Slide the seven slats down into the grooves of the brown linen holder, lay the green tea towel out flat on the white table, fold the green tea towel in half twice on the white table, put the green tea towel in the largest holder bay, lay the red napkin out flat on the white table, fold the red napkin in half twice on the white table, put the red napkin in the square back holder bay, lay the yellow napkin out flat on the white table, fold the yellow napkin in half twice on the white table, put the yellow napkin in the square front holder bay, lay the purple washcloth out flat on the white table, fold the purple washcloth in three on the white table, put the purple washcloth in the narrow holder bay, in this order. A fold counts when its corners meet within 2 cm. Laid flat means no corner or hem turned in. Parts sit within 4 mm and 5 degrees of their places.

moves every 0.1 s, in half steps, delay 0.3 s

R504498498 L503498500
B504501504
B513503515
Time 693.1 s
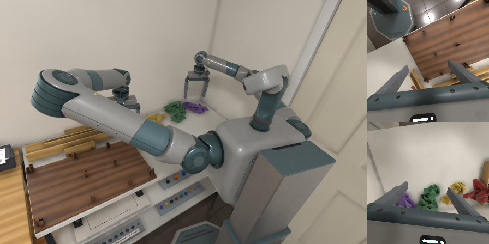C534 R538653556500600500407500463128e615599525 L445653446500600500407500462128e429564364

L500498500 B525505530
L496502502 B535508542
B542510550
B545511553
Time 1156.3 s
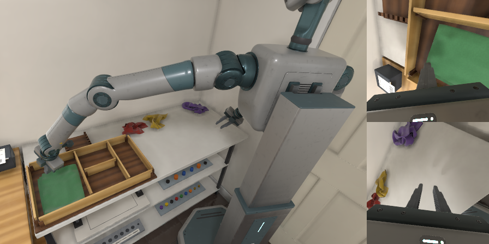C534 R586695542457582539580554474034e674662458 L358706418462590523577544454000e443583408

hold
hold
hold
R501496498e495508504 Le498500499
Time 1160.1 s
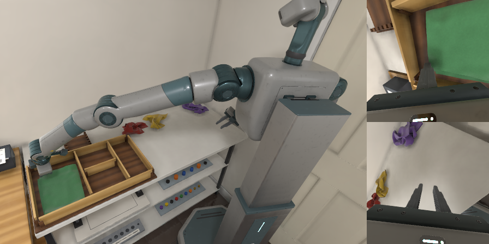C534 R587695542457582539580554474034e672674462 L351711418465589529557545431000e445603408

Le512532501
L500506493e512534501
L502506494e514538501
R501500498 L502506491e517544501
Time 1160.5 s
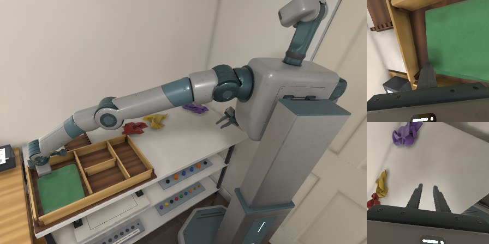C534 R586695542457582539580554474034e672675462 L351711418465589529557545431000e446605408

L503506492e518546499
Le513534500
hold
hold
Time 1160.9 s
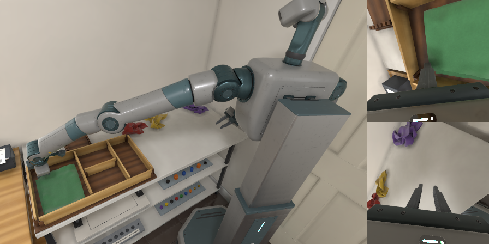C534 R586695542457582539580554474034e672675462 L350711417465589529557545431000e448610408

hold
hold
L505506496e493490502
L504506495496500502500e488476503
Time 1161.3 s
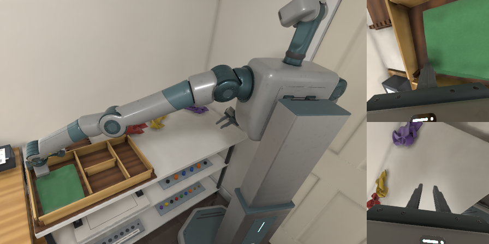C534 R586695542457582539580554474034e672675462 L350711416465589529557545431000e449613408

L502506494e486470502
L502506494495500504500e489474502
L502506494495500504500e493482502
L502506494496500505500e496488502
L500506493496500505500e498492503
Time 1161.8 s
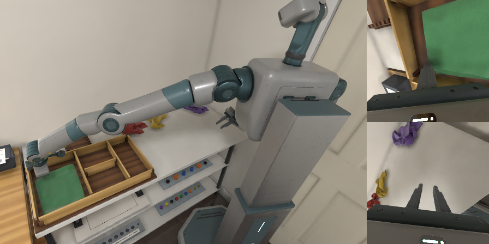C534 R586695542457582539580554474034e672675462 L349711416464589528557545431000e447610408

L500506490496500505500
L499506492495500504500
L499506492495500504500
L500504493495500504500
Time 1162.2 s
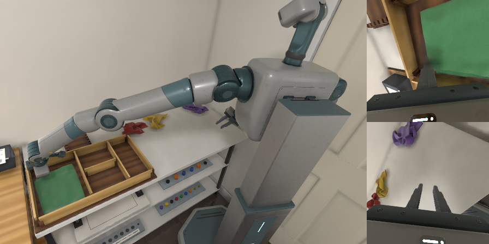C534 R586695542457582539580554474034e672675462 L349711415462589527555545430000e446606408

L500504493495500504500
L500504493496500505500
L500504493496500505500
L500504493496500505500
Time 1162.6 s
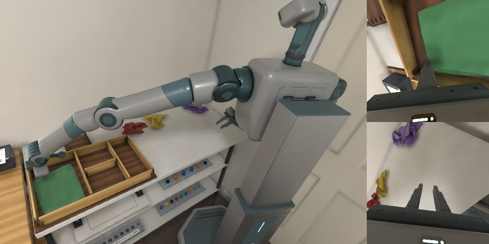C534 R586695542457582539580554474034e672675462 L348710414460588525554545429000e445604408

L500504493495500504500
hold
hold
hold
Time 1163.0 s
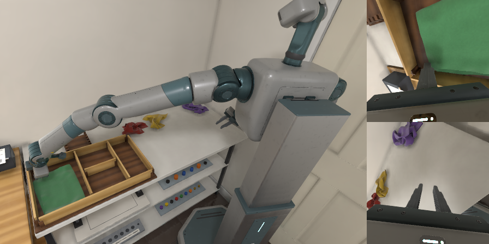C534 R586695542457582539580554474034e672675463 L347710413458588523553545428000e445602407

L504500498
L506496499
L507488498
L507482498
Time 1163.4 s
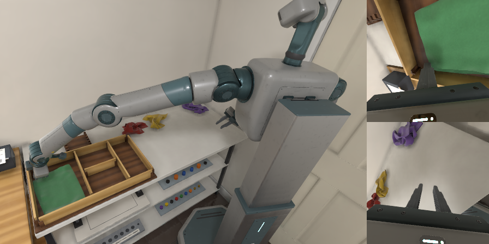C534 R586695542457582539580554474034e672675463 L347710413457588522553544428000e444601408

L508474499
L513470500
L527466501502500497500
L540462503505500496500
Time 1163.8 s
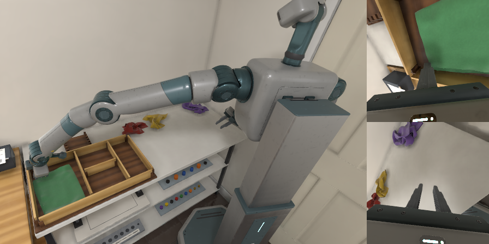C534 R586695542457582539580554474034e672675463 L347710412457588522553544427000e443597407

L552458504505500494500
L559456505506500492500
L561456506506500492500
L562456505506500492500
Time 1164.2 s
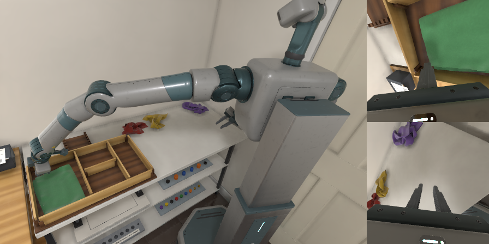C534 R586695542457582539580554474034e672675463 L351704413458588523553544428000e441587404

L562456505506502492500
L562456505507502490500
L563460503506500489500
L566462503505500486500
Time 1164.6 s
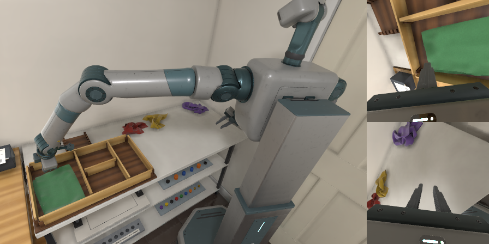C534 R586695542457582539580554474034e672675462 L361697414461589525556544430000e441572398

L568464504505500486500
L566466505505500486500
L558470504504498488500
L548474504503500490500
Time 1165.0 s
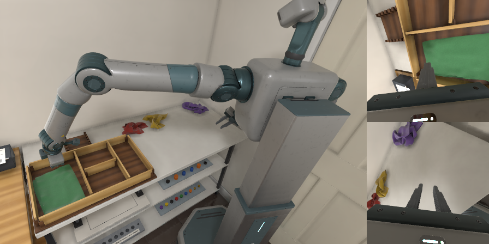C534 R586695542457582539580554474034e672675463 L371690415467590528558543431000e443561393

L532484501
hold
L508496499501500498500
hold
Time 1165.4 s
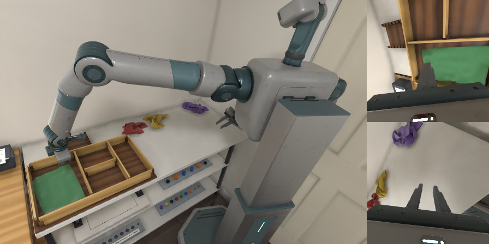C534 R586695542457582539580554474034e672675463 L380686416472591530561541432000e444552391

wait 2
L503498500
hold
L505498504 B500501501
L505498506 B500501502
L507498508 B500502503
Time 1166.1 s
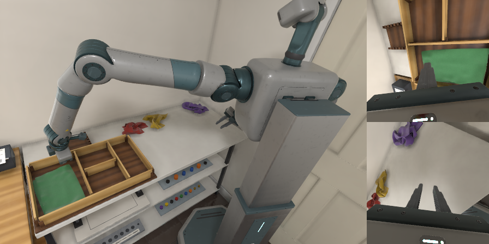C534 R586695542457582539580554474034e672675463 L381685416473591530561540432000e445551391

L507498510500502500500 B500503503
L510496513 B500503503
L511498516 B500503504
L512496517500502500500 B500504505
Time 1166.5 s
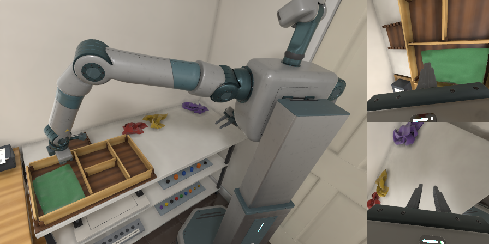C534 R585695542457582538580554474034e671675463 L381685416473591530562540433000e444551390

L513496520500504500500 B500504505
L513498523 B500504505
L515498527 B500505506
L517498528500504500500 B500506507
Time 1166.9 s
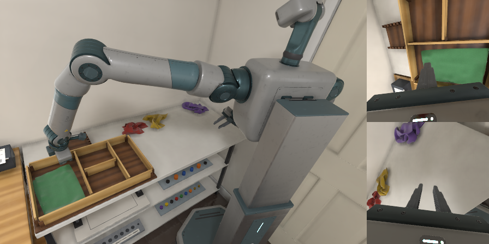C534 R582695541457582538580554475034e669675463 L381685416473592530562540433000e443550388

L517498531 B500506507
L519498532500504500500 B500506508
L520496536500504500500 B500507508
L520496536500504500500 B500507509
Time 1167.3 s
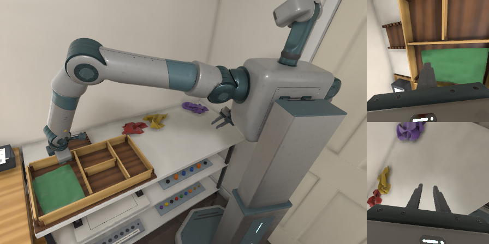C534 R577695540456582537581554477034e666675464 L381685415473592530562540432000e441550386

L522496537500504500500 B500508509
L522498540502506501500 B500508509
L523496543 B500508510
L524498544500506500500 B500508510
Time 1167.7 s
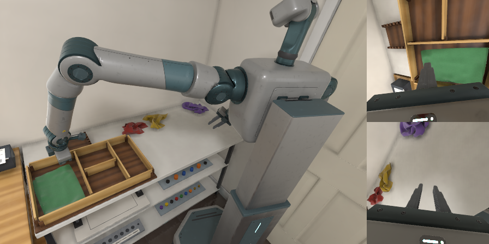C534 R571695538455582536582554479034e662675465 L381685415473592530562540433000e439549383

L526496545500506500500 B500509510
L528498546500506500500 B500509511
L526498548501506498500 B500509512
L528498549501506498500 B500509512
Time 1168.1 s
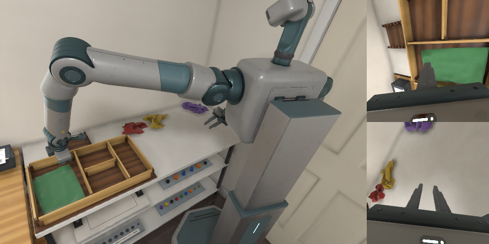C534 R564695536454582535582554481034e658675465 L381685415473592530562540433000e436548378

L527496551500506500500 B500510512
L528498552500506500500 B500510512
L527498553500506500500 B500510512
L530498556502506501500 B500510512
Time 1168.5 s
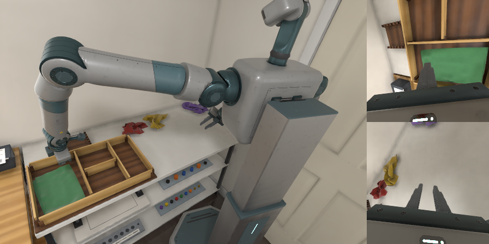C534 R556695534453582533583554484034e652675466 L381685415473592530562540433000e433548375

L530496556502506501500 B500511512
L532496554502506501500 B500511513
L530496556500508500500 B500511513
L530498556500508500500 B500510513
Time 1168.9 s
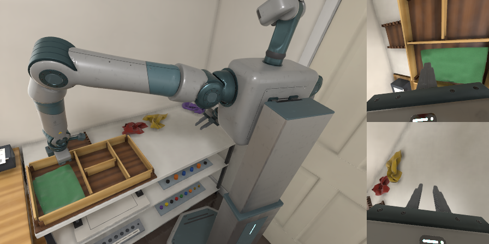C534 R548695531452582531583554487034e646675467 L381685415473592530562540433000e429547370

L532496557500508500500 B499510513
L532498557500506500500 B499511513
L533496555500506500500 B500511513
L530498556501506498500 B500511513
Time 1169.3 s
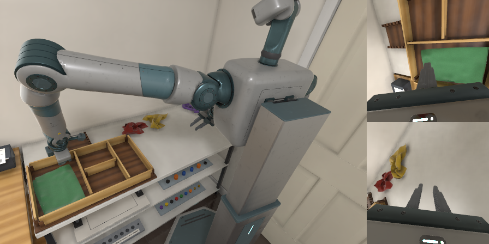C534 R539695528451582529584554491034e640675467 L380685415473592530562540433000e426548365

L530498556501508498500 B500511513
L531496559e490508523 B500511513
L532498557500506500500e490510520 B500510513
L532496557502506501500e490514520 B500510512
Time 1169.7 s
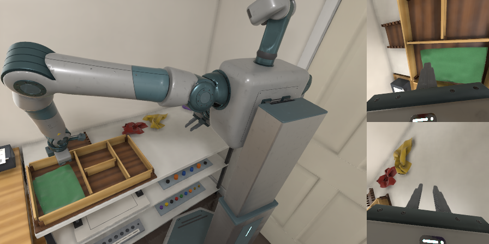C534 R530695523449582527584554494034e633675467 L381685415473592530562540433000e422549360

L532496554502508501500e491516516 B500510512
L530498553500508500500e492518514 B500510513
L528498552500506500500e493520512 B500510513
L528498552500506500500 B500510512
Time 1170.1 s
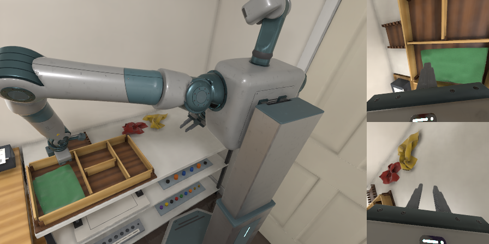C534 R522695519448582525584554497034e627675467 L381685415473592530562540433000e418550355

L528496552500506500500 B500510511
L528496552500506500500 B500510511
L528496549500506500500 B500509511
L528498546500506500500 B500509511
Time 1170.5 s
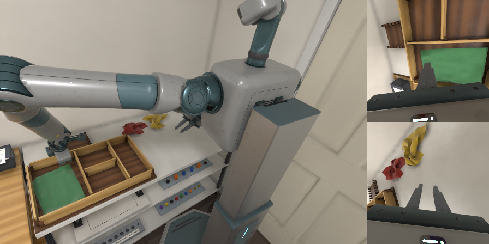C534 R514695515447582523584554500034e621675467 L381686415473592530562540433000e415553349

L526496545502506501500 B500509511
L524496544502506501500 B500508510
L523496543e494526508 B500508510
L523496543500504500500e491520516 B500508509
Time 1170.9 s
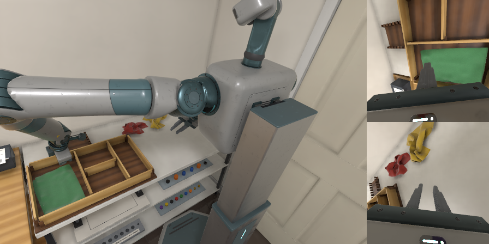C534 R507695511447582522584554503034e615676466 L381685415473592529562540432000e413558342

L522496540500504500500 B500507509
L520498536500506500500 B500507508
L520496536 B500507508
L519496535 B500506508
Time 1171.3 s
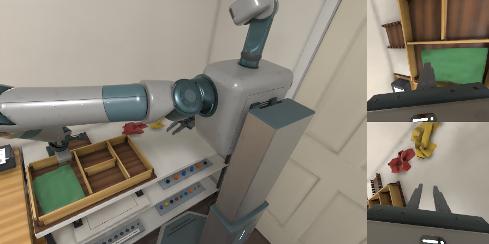C534 R501695507446582520584554505034e610675466 L381685415473592530562540433000e411563336

L519498532501504498500 B500505507
L518496529 B500505506
L517496528500504500500 B500505506
L516496525 B500505506
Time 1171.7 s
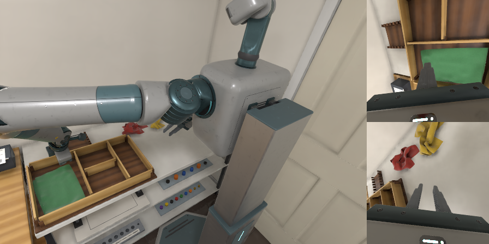C534 R496695504446582519584554508034e606675465 L381685415473592530562540433000e408563336

L513498523500504500500 B500504505
L513498520 B500504504
L511498518 B500503504
L511496516502502501500 B500503503
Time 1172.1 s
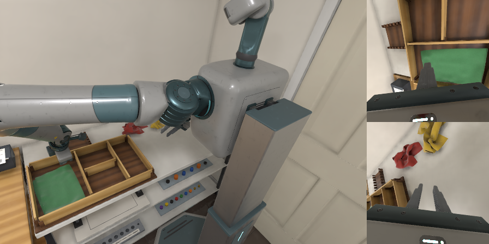C534 R492695502445582518584554509034e603675464 L381685415473592530562540433000e405562337

L509498512 B500502503
L507496510 B500502502
L507498508
B500501501
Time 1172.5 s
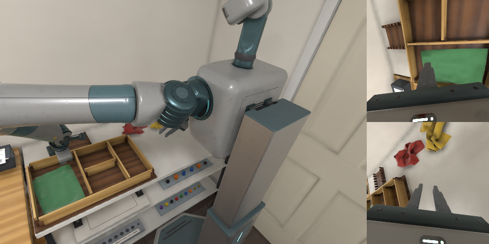C534 R490695500445582517584554510034e601675464 L381685416473592530562540433000e403561337

L506498502
L504496501
hold
hold
